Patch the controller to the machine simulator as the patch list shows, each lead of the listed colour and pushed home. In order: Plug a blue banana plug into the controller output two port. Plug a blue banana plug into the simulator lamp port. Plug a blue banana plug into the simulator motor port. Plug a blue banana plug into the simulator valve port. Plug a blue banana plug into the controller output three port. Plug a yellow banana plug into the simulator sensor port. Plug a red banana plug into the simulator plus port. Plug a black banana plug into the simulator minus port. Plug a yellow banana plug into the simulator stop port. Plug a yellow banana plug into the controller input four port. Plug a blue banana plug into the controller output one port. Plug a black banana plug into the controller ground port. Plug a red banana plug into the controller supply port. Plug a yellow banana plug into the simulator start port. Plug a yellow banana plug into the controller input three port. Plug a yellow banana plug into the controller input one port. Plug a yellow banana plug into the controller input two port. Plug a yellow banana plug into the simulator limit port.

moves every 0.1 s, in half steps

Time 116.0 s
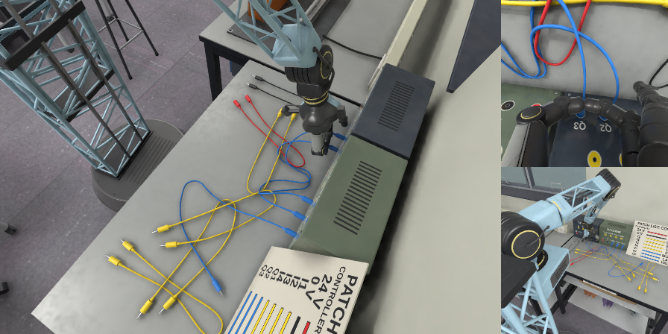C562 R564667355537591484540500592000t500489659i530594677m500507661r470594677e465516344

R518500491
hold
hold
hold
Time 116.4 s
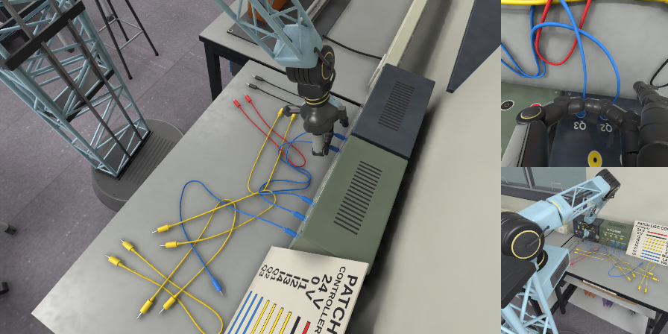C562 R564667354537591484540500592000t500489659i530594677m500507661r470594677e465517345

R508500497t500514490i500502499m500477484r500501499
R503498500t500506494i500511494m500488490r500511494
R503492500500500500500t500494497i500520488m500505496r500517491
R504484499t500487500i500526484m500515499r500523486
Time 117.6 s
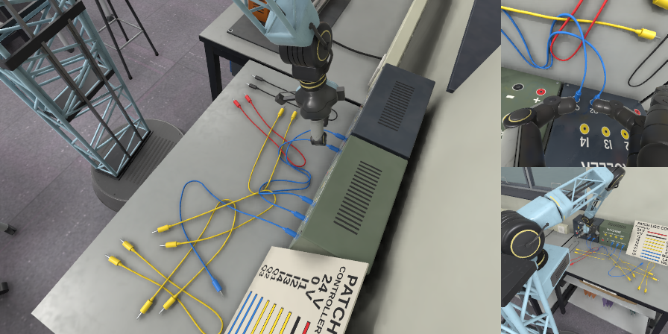C562 R558653359537593493522498598025t500475658i530622659m500523660r470625657e461502342

R467482529507458505500e490464500
R468492530505462506500
R468496533503462508500
R463500537503458508500
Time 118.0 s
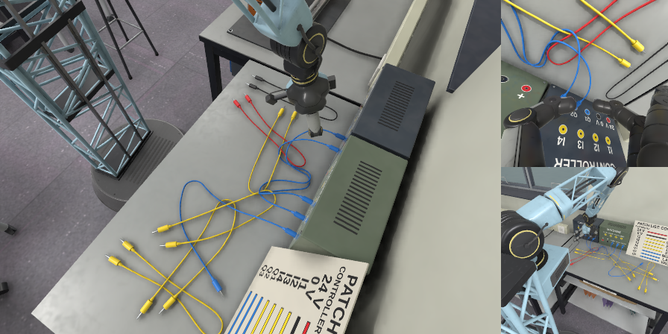C562 R551651366533594506492496600025t500475658i530622659m500523660r470625657e457498340

R460504542505456509500
R458508546505454509500
R457514552505450509500
R457522552503448510500e475564469
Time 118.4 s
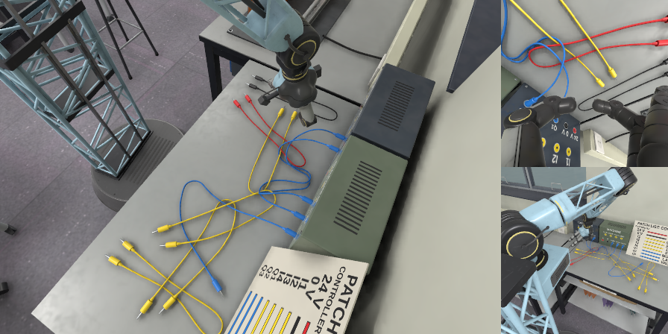C562 R541654377522596519457492590025t500475658i530622659m500523660r470625657e449506331

R459532551502446512500e487566480
R463542547499446511500e503566495
R466550545499446511500
R472552535497450510500
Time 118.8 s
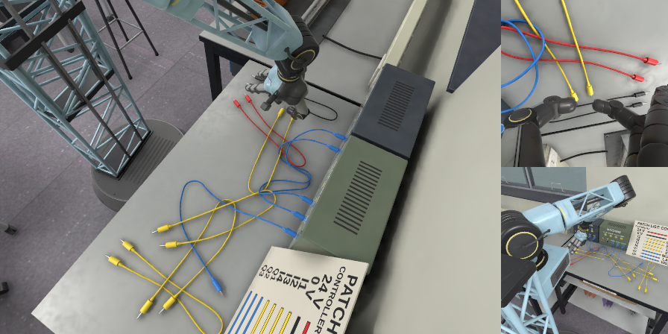C562 R533663387505597524425488565025t500475658i530622659m500523660r470625657e449520329

R481550525498456507500
R492542512498464507500
R497530505497474505500
R500516503497486502500
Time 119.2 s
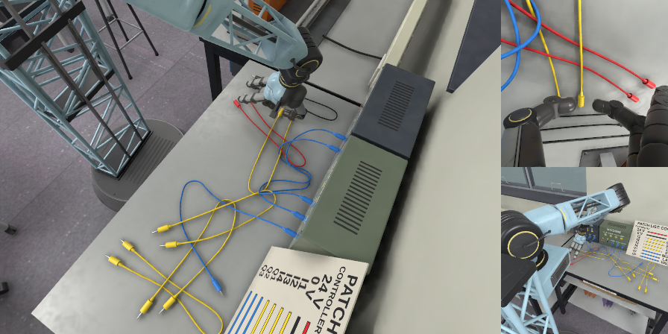C562 R531671390496597522412486545025t500475658i530622659m500523660r470625657e454529333

R500506500498494501500
hold
hold
hold
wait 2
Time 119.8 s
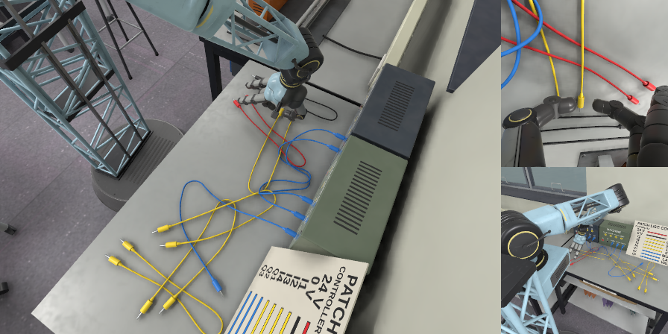C562 R531672390495598522411486544025t500475658i530622659m500523660r470625657e455530334

R500502500500502500500t500504500i500503497m500497500
R500506500t500502499i500502498m500497499r500499500
R500510500500502500500t500506497i500499500m500491496r500497503
R502512499500504500500t500502500i500503497m500498500r500500499
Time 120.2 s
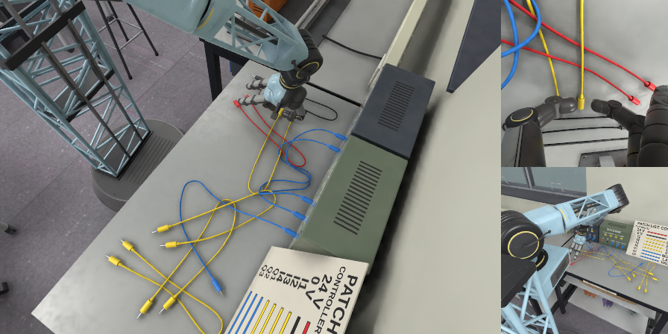C562 R531673390495598522412486545019t500477657i530620661m500519659r470624658e455531334

R502510499t500502499i500504497m500497499r500500501
R500510500500502500500t500506498i500502498m500491496r500497503
R500510500t500500501i500505495m500501502r500502498
R502512499t500502500i500501499m500497500r500501499e496514498
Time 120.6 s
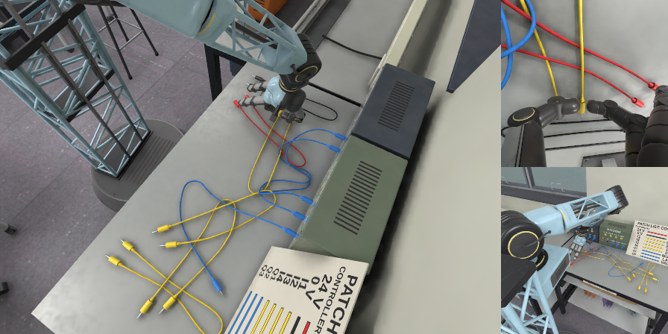C562 R531675389495597522413485546009t500481656i530621660m500513657r470622659e456532334

R502512499t500498502i500503497m500506504r500503497
R500510500
R498510501
R500512500i500501499
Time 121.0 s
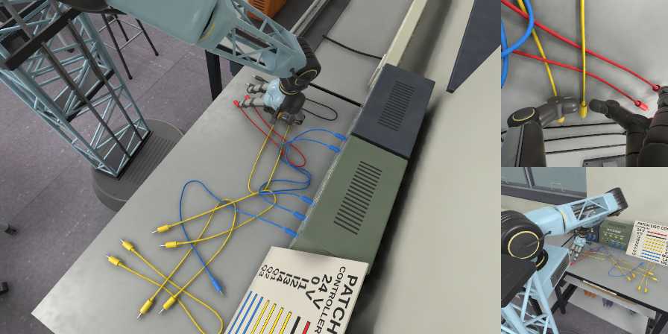C562 R531678389495598522413485546014t500480658i530624657m500518660r470625657e455535335

R500512500
R500510500
R500500500
Rt500499501
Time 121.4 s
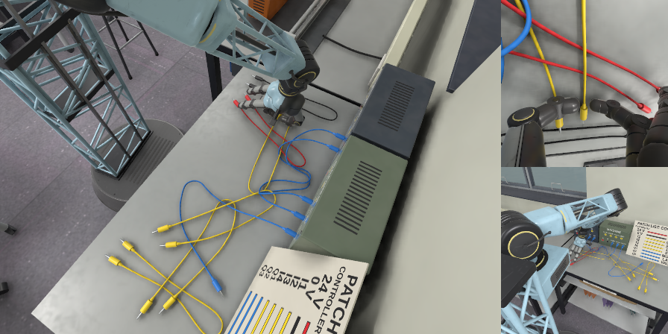C562 R531679389496598521413486546015t500480657i530624657m500518660r470625656e456536335

hold
Rt500499501
hold
hold
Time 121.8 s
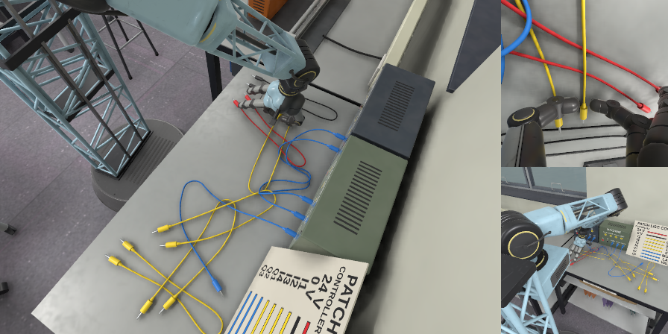C562 R531679389496598521413486546015t500480658i530624657m500518660r470625656e456536335

hold
Rt500500501m500499500
Rt500504500m500495500
Rt500505500
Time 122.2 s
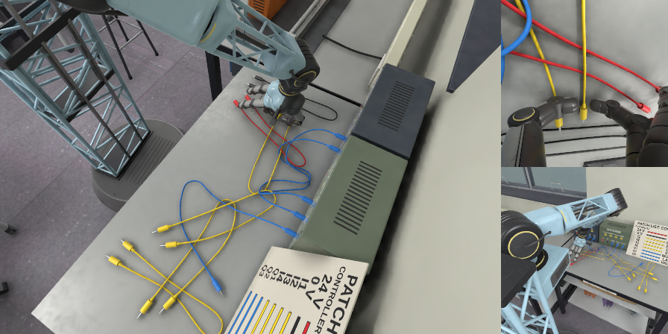C562 R531679389496598521413486546014t500480658i530624657m500517660r470625656e456535335

Rt500505500m500495500
Rt500504500m500495500
Rt500504500m500495500
Rt500504500m500495500
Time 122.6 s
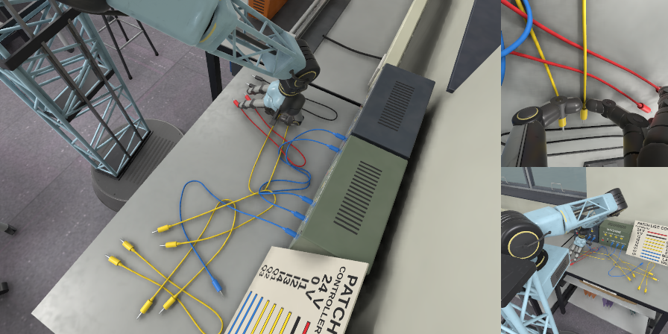C562 R531679389496598521413486546003t500485658i530624657m500511660r470625656e456536335

Rt500504500m500494500
Rt500505500m500494500
Rt500505499m500494499
Rt500502498m500497498
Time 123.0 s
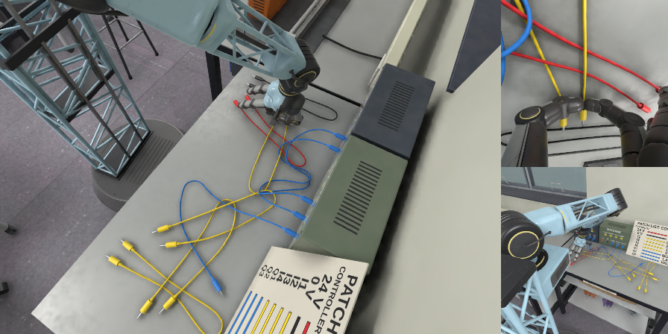C562 R531679389496598522413486546000t500487659i530624657m500508662r470625656e456535335

Rt500508495i500497503m500488492r500496504
R498500501t500513491i500494505m500480486r500493506
R498494501t500516490i500493506m500476483r500493506
R498488501t500515490i500492506r500492506
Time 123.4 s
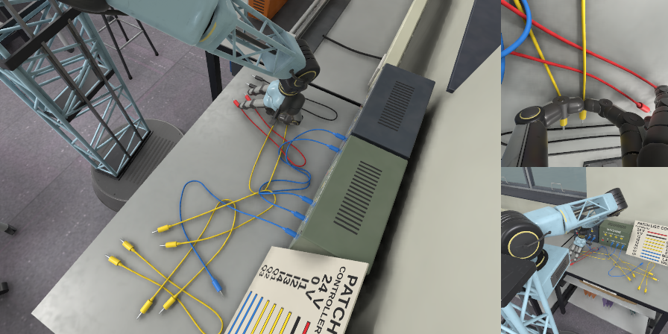C562 R531678389496598522413486546000t500488659i530619661m500507661r470619661e456535335

R500478500i500492506r500492506
R500468500i500492506r500492506
R500474500i500492505r500492505
Ri500492505r500492505
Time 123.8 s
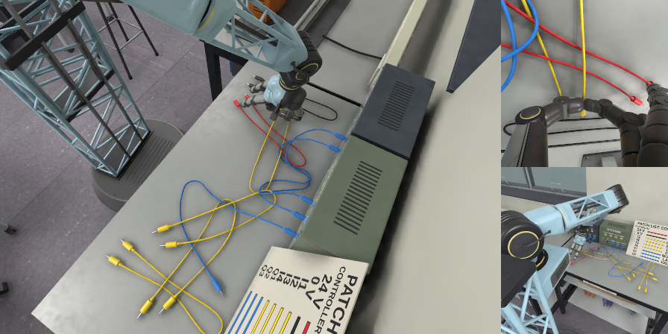C562 R531673389496598521413486546000t500488659i530610668m500507661r470611668e455531334

Ri500492505r500492505
Ri500492505r500492505
Ri500492504r500492504
Ri500493503
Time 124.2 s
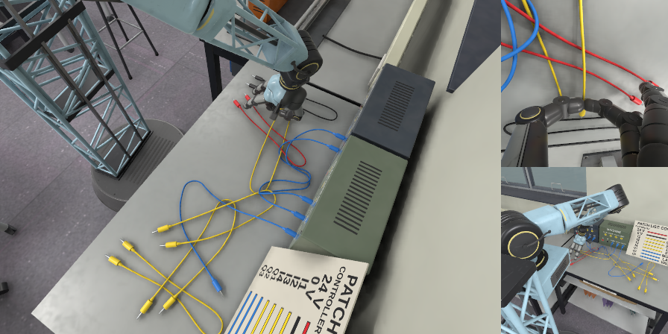C562 R531673389495598522413486546000t500488659i530601673m500507661r470601674e455531334

Ri500495502
Ri500496502r500496502
hold
R500498497500502500500
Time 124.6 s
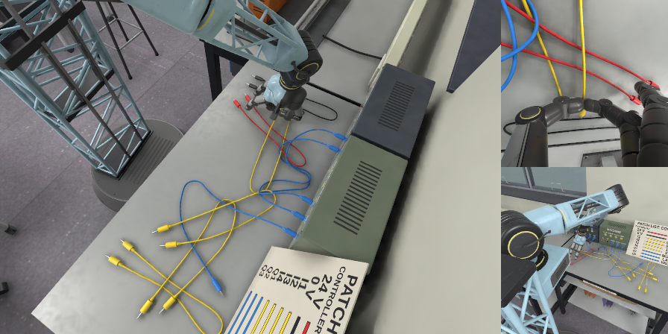C562 R531673389495598522413486546000t500488659i530595676m500507661r470596676e455531334

R499488483500508497500
R496474463502518496500
R493456439502528496500e451466457
R492442419503536495500
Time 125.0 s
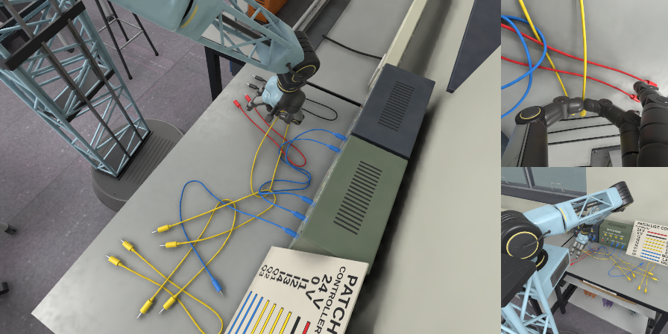C562 R530668382501597522419487557000t500488659i530594676m500507661r470595677e449526329

R491438408502542493500
R490438398502548493500
R489446393501550492500e429444462
R490454388501552492500e434450468
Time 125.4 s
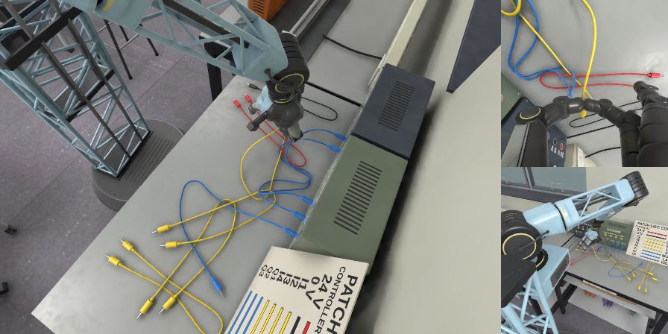C562 R529654360514597521443491582000t500488659i530594676m500507661r470595677e434513320

R492468387500556490500e447454478
R494482387498556491500
R495490391498556491500
R498494394495556491500
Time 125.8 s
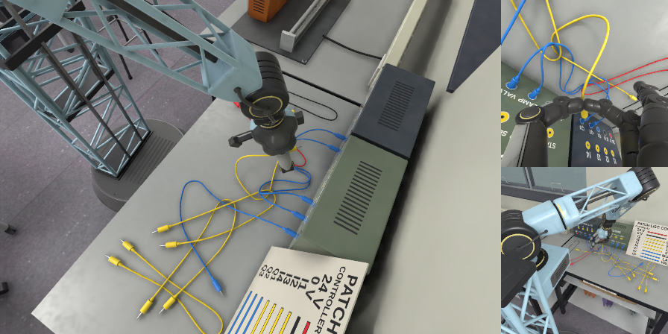C562 R528650335528595512482493598000t500488659i530594676m500507661r470595677e425503317

R499498406494554492500e524448524
R505502419492552493500e547452537
R508506440493546495500e569452552
R512506460493538495500e585454565
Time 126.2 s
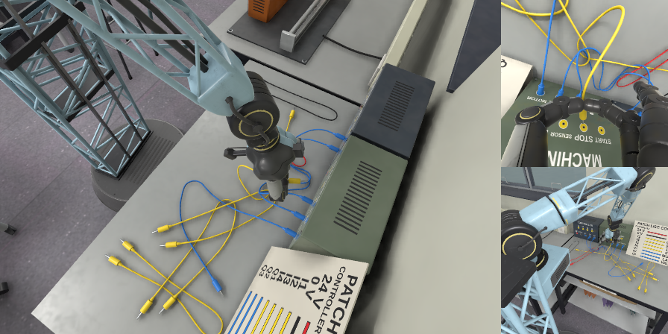C562 R528650317534594496521497598000t500488659i530594676m500506661r470595677e433494323

R514506473493530495500e593460575
R513506484494524499500e588470576
R511504491496518501500e571482564
R508502497e541490539
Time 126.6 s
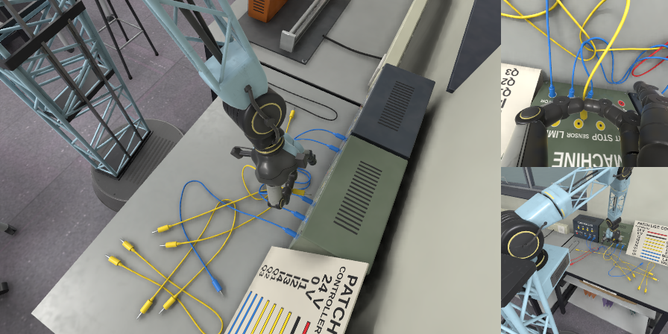C562 R531651312535593486540499592000t500488659i530594676m500506661r470595677e449488337

Re517498515
Re507500505
R500500500e502498503
Re502500503
